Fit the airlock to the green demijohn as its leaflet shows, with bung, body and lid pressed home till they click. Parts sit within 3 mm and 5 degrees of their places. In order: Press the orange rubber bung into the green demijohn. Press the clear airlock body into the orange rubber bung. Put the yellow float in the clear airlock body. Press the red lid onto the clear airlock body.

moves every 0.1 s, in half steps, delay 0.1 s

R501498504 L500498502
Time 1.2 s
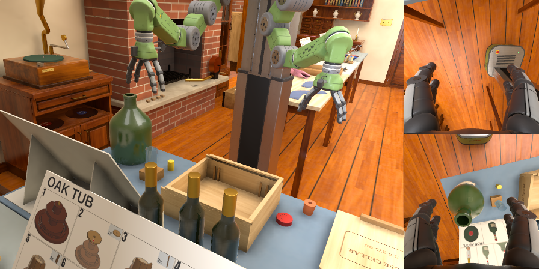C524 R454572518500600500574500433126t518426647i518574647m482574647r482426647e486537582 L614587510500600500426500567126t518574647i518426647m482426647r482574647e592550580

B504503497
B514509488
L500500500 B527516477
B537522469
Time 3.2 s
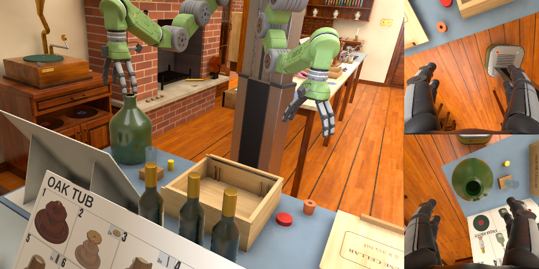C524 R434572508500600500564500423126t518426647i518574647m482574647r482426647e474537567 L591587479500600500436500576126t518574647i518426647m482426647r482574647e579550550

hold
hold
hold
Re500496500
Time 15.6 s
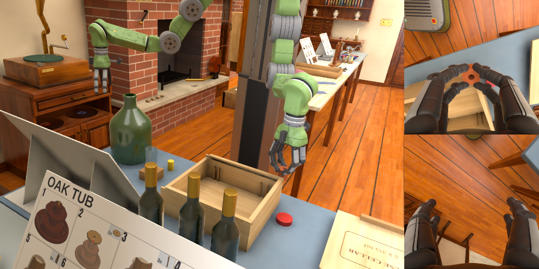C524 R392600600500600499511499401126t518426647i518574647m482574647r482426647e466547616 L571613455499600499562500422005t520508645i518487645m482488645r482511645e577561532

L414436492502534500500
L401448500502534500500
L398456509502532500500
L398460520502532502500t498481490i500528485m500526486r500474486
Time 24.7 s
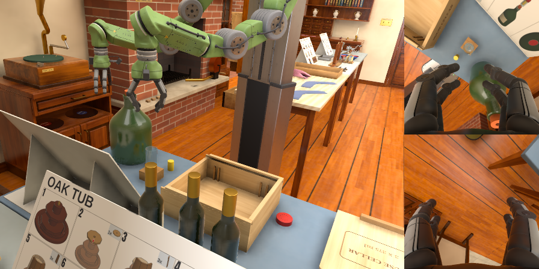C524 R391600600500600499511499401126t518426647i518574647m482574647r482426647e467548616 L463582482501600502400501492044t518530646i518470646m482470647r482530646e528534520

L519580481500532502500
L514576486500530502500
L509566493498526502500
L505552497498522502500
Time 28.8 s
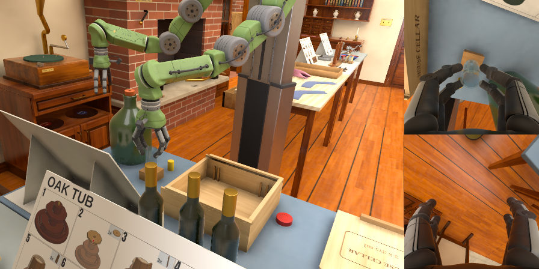C524 R391600600500600499511499401126t518426647i518574647m482574647r482426647e467548616 L465617476500600501404500529029t518521646i518476646m482478647r482522646e529538517

Lt500495500i500504500m500505500r500495500
Lt500501500i500504500m500500499r500495500
Lt500499500i500501500m500502499r500499500
L504486501t500489496i500514495m500517494r500485494
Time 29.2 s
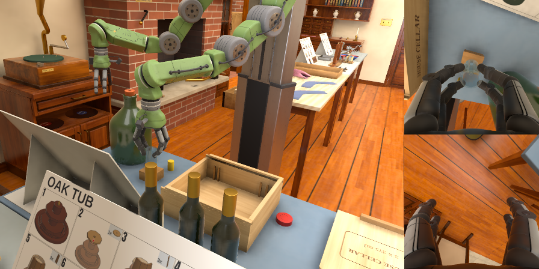C524 R391600600500600499511499401126t518426647i518574647m482574647r482426647e467548616 L465617476500600501404500529022t518518647i518480647m482480647r482519647e529538517

L502468500t500478490i500528487m500531486r500471486
L502448502t500472485i500537479m500540477r500462477
L499434506m500538478r500464479
L491420517i500534481
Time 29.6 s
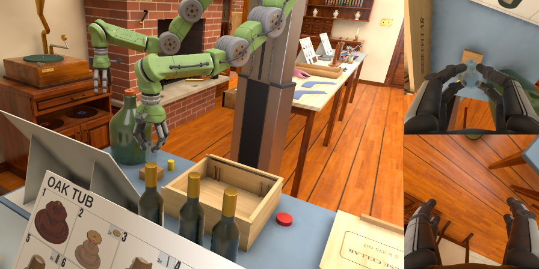C524 R391600600500600499511499401126t518426647i518574647m482574647r482426647e467548616 L465610476500600501404500529015t519515645i518484645m482483646r482515646e530539518

L484410526498502498500
L477404531
L477402535500504498500
L476402537
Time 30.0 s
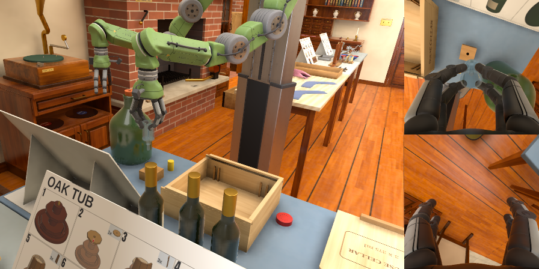C524 R391600600500600499511499401126t518426647i518574647m482574647r482426647e467548616 L462592481500600499405500530013t520513645i518484645m482483646r482515645e529536521

L476404539502504498500
L474404541502504498500
L473406545500504500500
L473408549500504500500
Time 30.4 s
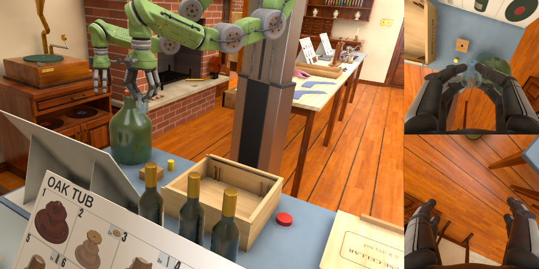C524 R391600600500600499511499401126t518426647i518574647m482574647r482426647e467548616 L456572489500600500406500533012t520512645i518484645m482484646r482515645e524527523

L470412554500504498500
L467424560502504498500
L465440564502504500500
L467468560500504500500
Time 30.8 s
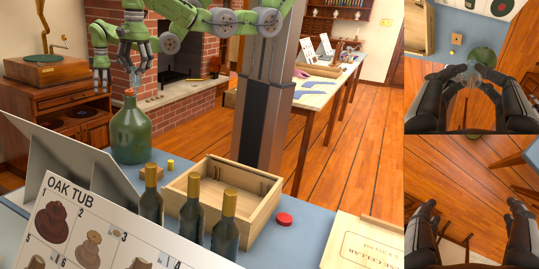C524 R391600600500600499511499401126t518426647i518574647m482574647r482426647e467548616 L449553501500600500407501536012t521512644i518484645m482484646r482515645e518515527

L472490553
L482502540
L488502527
L496502512
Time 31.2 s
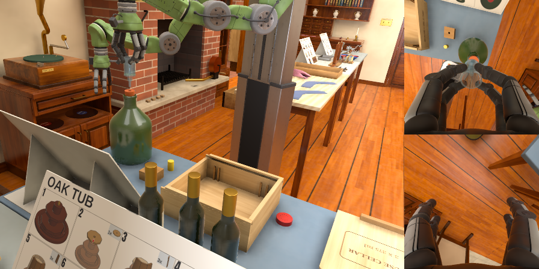C524 R391600600500600499511499401126t518426647i518574647m482574647r482426647e467548616 L442550512501600499407501537012t521512644i518484645m482484646r482515645e513512532

hold
hold
hold
hold
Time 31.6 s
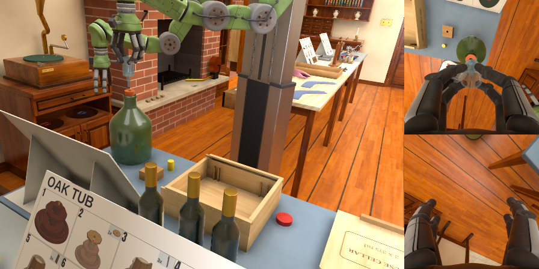C524 R391600600500600499511499401126t518426647i518574647m482574647r482426647e467548616 L441550514501600499407501537012t521512644i518484645m482484646r482515645e512512533

hold
L506500499502502500500
L507502497502502498500
L507506495503500496500
L505506495
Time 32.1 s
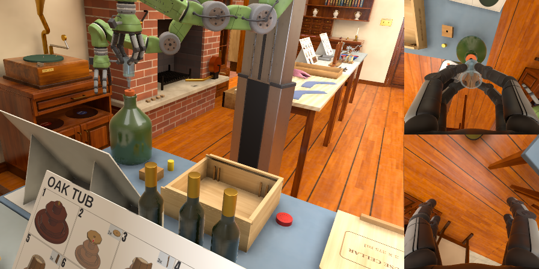C524 R391600600500600499511499401126t518426647i518574647m482574647r482426647e467548616 L441551514501600501407501538012t521512644i518484645m482484646r482515645e512512532

L505506497
L504506501
L504506501
L504504501
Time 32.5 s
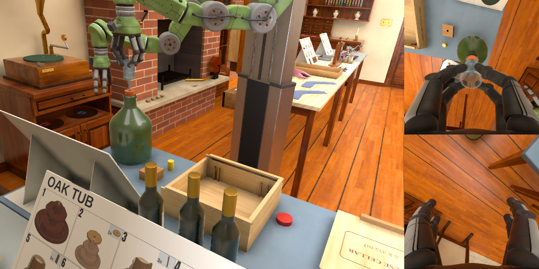C524 R391600600500600499511499401126t518426647i518574647m482574647r482426647e467548616 L441553513503600501407502538012t521512644i518484645m482484646r482515645e512512532

L504504501
L506506501
L506506501
L504506499
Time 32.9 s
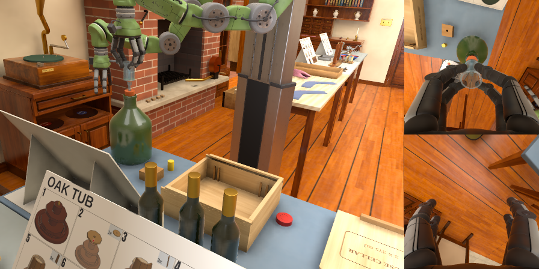C524 R391600600500600499511499401126t518426647i518574647m482574647r482426647e467548616 L441554513502600501407502538012t521512644i518484645m482484646r482515645e512514532

L504506499
L504506501
L504506501
L504506501
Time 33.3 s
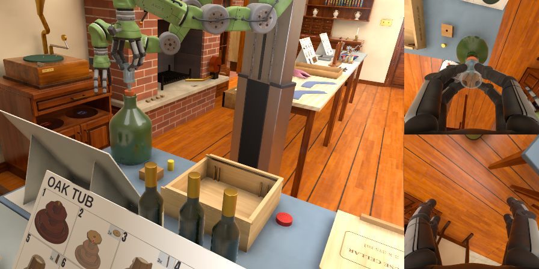C524 R391600600500600499511499401126t518426647i518574647m482574647r482426647e467548616 L441556513502600501407502538012t521512644i518484645m482484646r482515645e512515532

L504506501
L506506501
L506506499
L504504499
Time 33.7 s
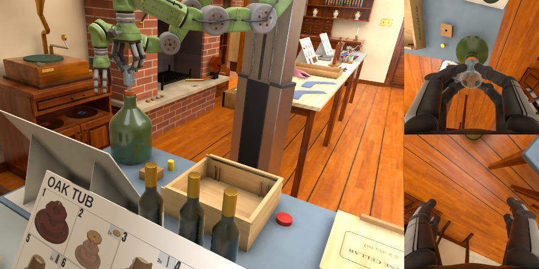C524 R391600600500600499511499401126t518426647i518574647m482574647r482426647e467548616 L441558513502600501407502538011t521512644i518484645m482484646r482515645e512516532

L504504501
L504506501
L504508501
L504508501
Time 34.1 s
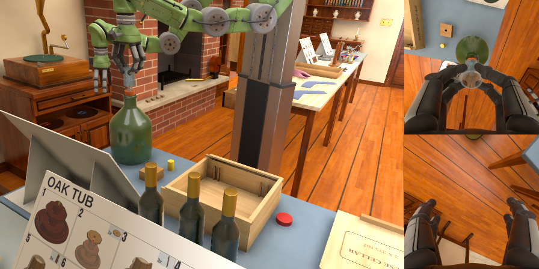C524 R391600600500600499511499401126t518426647i518574647m482574647r482426647e467548616 L441559513502600501407502538011t521511644i518484645m482484646r482515645e512517532

hold
hold
L504502499t498479488m500536479
Lt498487493i500524488m500526487r500475487
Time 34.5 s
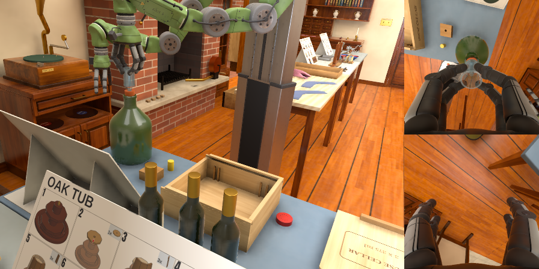C524 R391600600500600499511499401126t518426647i518574647m482574647r482426647e467548616 L441559513502600501407502538011t521511644i518484645m482484646r482515645e512517532

Lt498504500i500503498m500504497r500496497
L506500501t498517502i500488501m500488501r500512501
L506488501t498518502i500485502m500485501r500515501
L506472501t498518502i500483502m500484501r500515501
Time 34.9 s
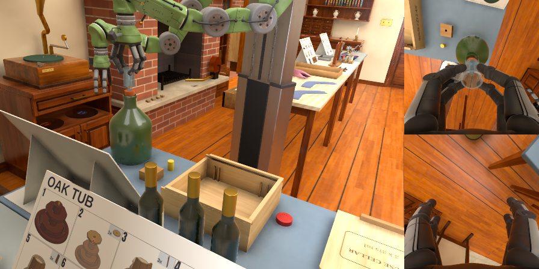C524 R391600600500600499511499401126t518426647i518574647m482574647r482426647e467548616 L441559513502600501407502538025t520521645i518480645m482479646r482521645e512517532

L517458494t499507501i500491501m500493501r500508501
L536452487t500501500i500498500r500502500
L564462475t500498500m500501500r500499500
L588480464t500498500i500502500
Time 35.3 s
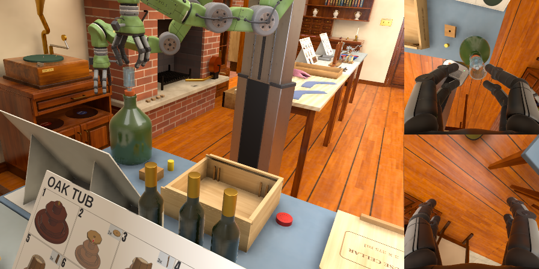C524 R391600600500600499511499401126t518426647i518574647m482574647r482426647e467548616 L446551511502600501407501538047t519532647i518468647m482469647r482531646e515513532

L595514461m500501500
L590544463
L573570470500500498500
L558588476
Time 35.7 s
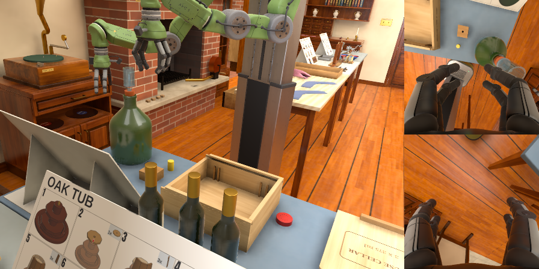C524 R392600600500600499511499401126t518426647i518574647m482574647r482426647e467548616 L464555503501600501407501538044t518530647i518470647m482470647r482531646e530518531

L545598482
L537600485
L532602488
L529602492
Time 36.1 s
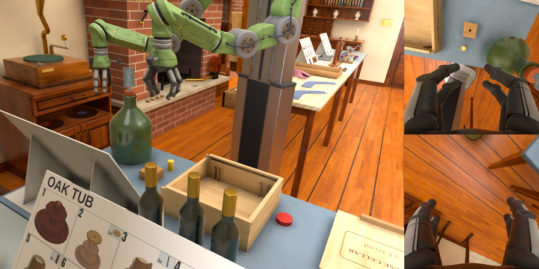C524 R391600600500600499511499401126t518426647i518574647m482574647r482426647e466548616 L473577500502600501407501538044t518530647i518470647m482470647r482531646e538533531

L527602494500500502500
L523602493
L522602491
L522602491
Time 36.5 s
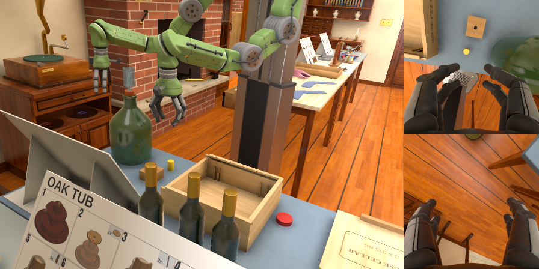C524 R391600600500600499511499401126t518426647i518574647m482574647r482426647e467548616 L478599498502600502407501538044t518530647i518470647m482470647r482531646e544545532

L521598493
L521590495
L517576496
L512562498497500504500
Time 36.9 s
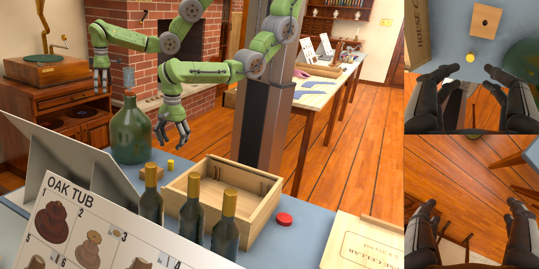C524 R391600600500600499511499401126t518426647i518574647m482574647r482426647e467548616 L482620497502600502407501538044t518530647i518470647m482470647r482531646e548551533

L507544497
L506530499
L502512500
hold
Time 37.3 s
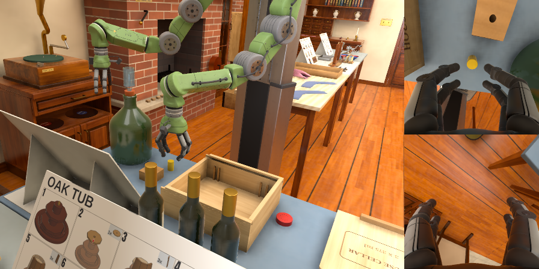C524 R391600600500600499511499401126t518426647i518574647m482574647r482426647e467548616 L483629496501600501407501538044t518530647i518470647m482470647r482531646e549553533

hold
hold
L502500500
L502506500
L502508500
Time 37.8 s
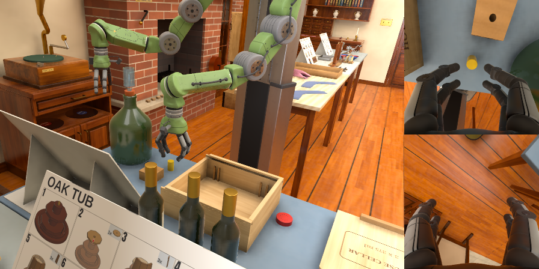C524 R391600600500600499511499401126t518426647i518574647m482574647r482426647e467548616 L482629496501600501407500538044t518530647i518470647m482470647r482531646e549553533

L502508500
L504508501
L504510501
L502510500
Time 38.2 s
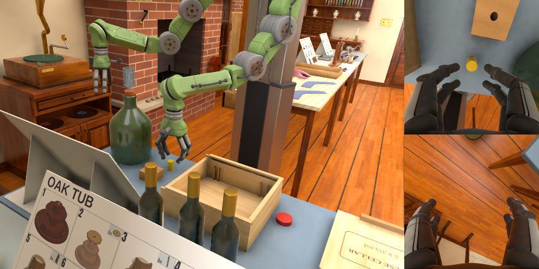C524 R391600600500600499511499401126t518426647i518574647m482574647r482426647e466548616 L482632496501600501407501538044t518530647i518470647m482470647r482531646e548553533

L502508500
L502508500
L502508498
L504506501500500502500
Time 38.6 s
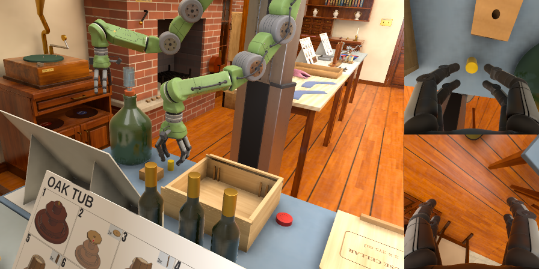C524 R391600600500600499511499401126t518426647i518574647m482574647r482426647e467548616 L482634496501600501407501538044t518530647i518470647m482470647r482531646e548553533

L504502501
hold
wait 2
Lt500494500i500506500m500506500r500495500
Lt500489500i500511500m500512500r500489500
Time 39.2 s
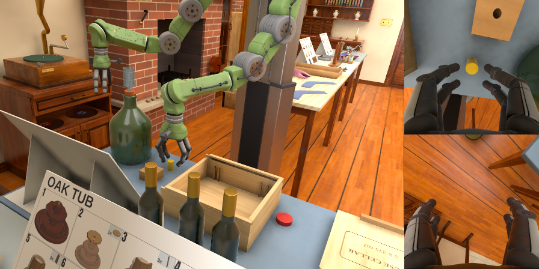C524 R391600600500600499511499401126t518426647i518574647m482574647r482426647e467548616 L482634496500600500407500538044t518530647i518470647m482470647r482531646e548553533

Lt500488500i500512500m500512500r500488500
Lt500490500i500511500m500511500r500488500
Li500505500m500506500r500495500
Lt500499500i500501500m500504500r500495500
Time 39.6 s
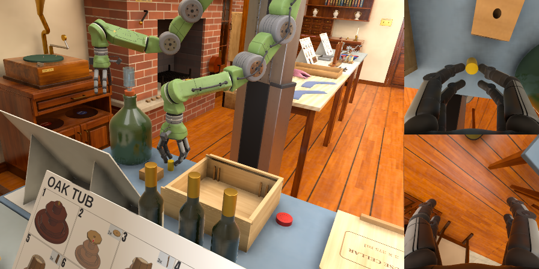C524 R391600600500600499511499401126t518426647i518574647m482574647r482426647e466548616 L482634496500600500407500538020t518518647i518481647m482482647r482519646e548553533

Lt500497498i500505498m500504498r500497499
Lt500493497i500511496m500508496r500493497
L502492500t500490496i500515494m500511495r500490495
L502478500
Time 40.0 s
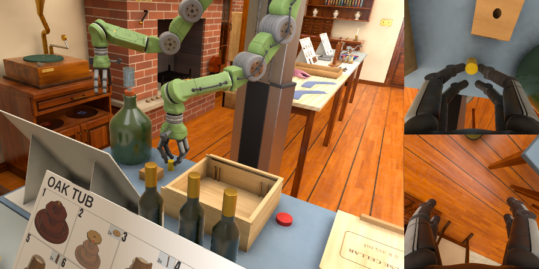C524 R391600600500600499511499401126t518426647i518574647m482574647r482426647e467548616 L482634496500600500407500538018t518517646i518482647m482488645r482514645e548553533

L500460502t500490497m500506498r500494498
L495442503
L491424505
L487410506
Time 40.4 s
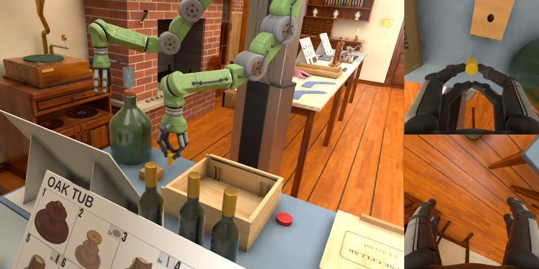C524 R391600600500600499511499401126t518426647i518574647m482574647r482426647e466548616 L482626497500600500407500538017t518516647i518483646m482494643r482507643e549553534

L482398510
L480396511t500491497i500512496m500501500r500499500
L478396511500500498500t500492497
L476396511i500511497r500499500
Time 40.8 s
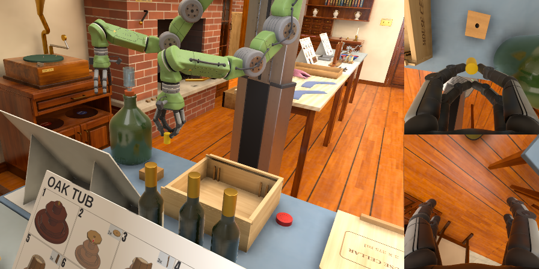C524 R391600600500600499511499401126t518426647i518574647m482574647r482426647e466548616 L478606499499600500407499538017t518516647i518483646m482494643r482507643e547549534

L474394512t500493497i500510497m500500499r500501500
L474394514m500499500
L476396515t500494498i500509497
L474396514t500493497i500511496
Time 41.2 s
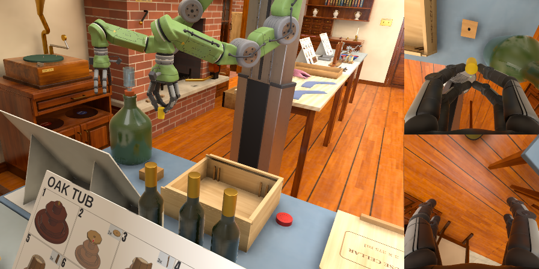C524 R391600600500600499511499401126t518426647i518574647m482574647r482426647e466548616 L472583501500600500407500538017t518516647i518483647m482493643r482509643e541540533

L471398516t500492497i500512495m500502499r500498499
L467398517
L463400519t500491497i500513495m500503499r500497499
L458406522m500503499r500497499
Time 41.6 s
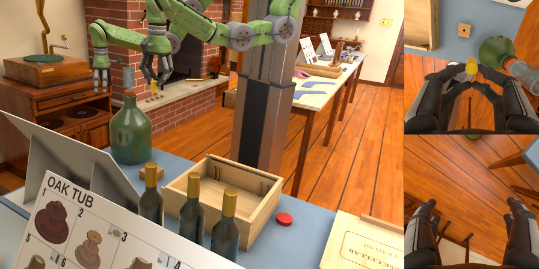C524 R391600600500600499511499401126t518426647i518574647m482574647r482426647e467548616 L465562505500600500407500538017t518516647i518483646m482494643r482508643e533526532

L452418527i500514495
L443432534
L440456536i500513495
L446480535
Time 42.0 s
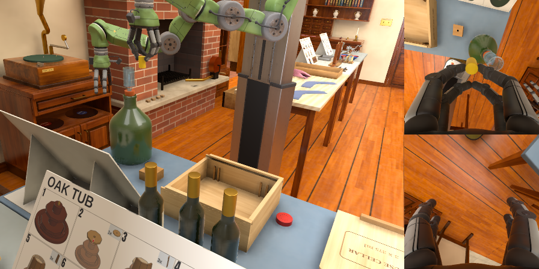C524 R391600600500600499511499401126t518426647i518574647m482574647r482426647e467548616 L454544511501600500407501538017t518516647i518483646m482494643r482508643e523509533

L458498526i500512496m500501500r500499500
L471504518
L486504510t500492497
hold
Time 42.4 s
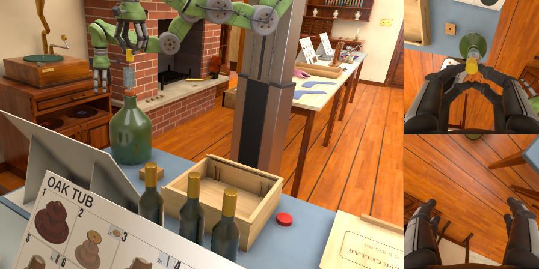C524 R391600600500600499511499401126t518426647i518574647m482574647r482426647e467548616 L443542517501600500407501538017t518516647i518483646m482494643r482508643e514506534

L504498501i500511497m500501500r500499500
hold
Lt500493497m500500499r500500499
Re494512497 L504506499i500510497m500499500r500501500
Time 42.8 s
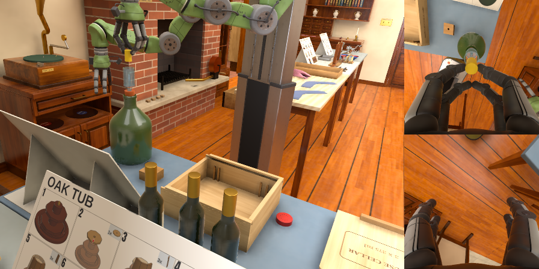C524 R391600600500600499511499401126t518426647i518574647m482574647r482426647e467548616 L443542517500600500407500538017t518516647i518483647m482494643r482508644e513507534

L504516499t500494498i500509497
L504524499t500493497i500511496m500501500r500499500
L504526499t500492497i500513495m500502499r500497499
L506530499
